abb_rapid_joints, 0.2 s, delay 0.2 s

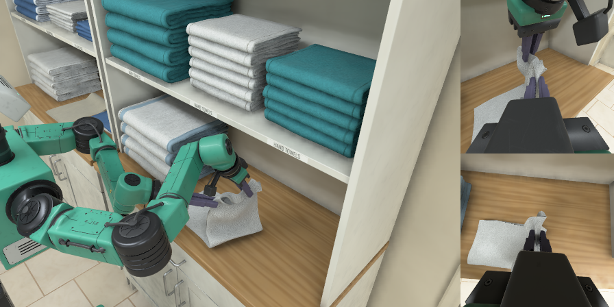R joints 123 72 -116 112 82 -67 41, 554 -322 155, 51 2 -86, 0 -100 -2, 10. L joints 86 -12 -105 93 12 -69 98, 455 -286 152, 79 -50 -36, -54 -84 0, 6. Torso joints 678. Camera -37 -865 810, 58 60 -55, 72 -69 0
T_ROB_R: MoveAbsJ [122.9,72.3,-116.3,111.5,82.1,-66.9,40.8], vmax, fine, tool0;
T_ROB_R: g_MoveTo 9.6;
T_ROB_L: MoveAbsJ [85.8,-11.6,-105.3,92.8,12.3,-69.3,98.0], vmax, fine, tool0;
T_ROB_L: g_MoveTo 6.0;
Set_torso [677.6];

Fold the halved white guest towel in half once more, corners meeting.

T_ROB_R: MoveAbsJ [119.2,67.3,-117.2,111.5,81.2,-66.1,45.9], vmax, fine, tool0;
T_ROB_R: g_MoveTo 5.7;
T_ROB_L: MoveAbsJ [82.2,-9.7,-108.1,95.3,9.2,-75.0,101.9], vmax, fine, tool0;
T_ROB_L: g_MoveTo 6.5;
